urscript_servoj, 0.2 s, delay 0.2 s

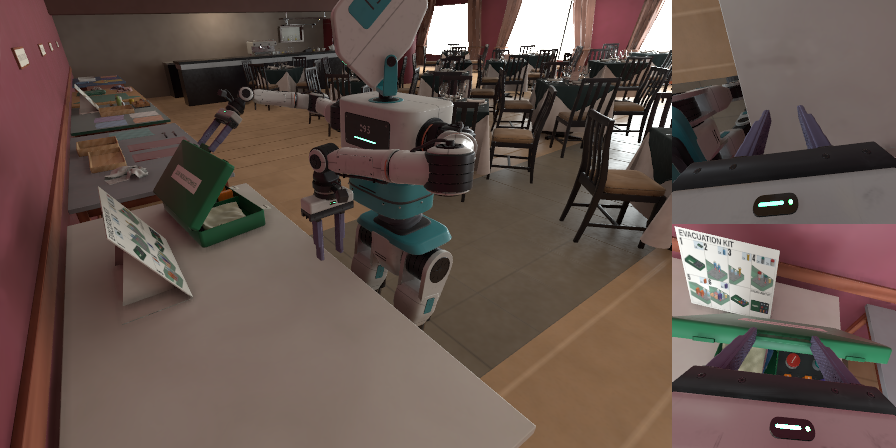R joints 94 110 -83 91 111 -54 -29, 436 -641 1107, 77 6 -64, 8 -100 0, 100. L joints 101 39 -100 119 -84 83 -12, 377 133 976, 0 0 -100, 100 -1 0, 50. Torso joints 400. Base. Camera 820 818 1500, -49 -73 -48, -82 58 -3
servoj([1.6332, 1.9115, -1.4544, 1.5806, 1.9397, -0.9491, -0.5027]) # right
rq_move(56) # right
servoj([1.7566, 0.6875, -1.7423, 2.0767, -1.4697, 1.4533, -0.2142]) # left
rq_move(155) # left
set_torso([0.400])
set_base([0.000, 0.000, 0.0000])

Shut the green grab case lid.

servoj([1.7150, 2.0492, -1.6105, 1.6556, 2.0113, -0.8727, -0.6315]) # right
rq_move(66) # right
servoj([1.7549, 0.6889, -1.7440, 2.0791, -1.4734, 1.4511, -0.2130]) # left
set_torso([0.401])
set_base([0.000, 0.000, 0.0003])
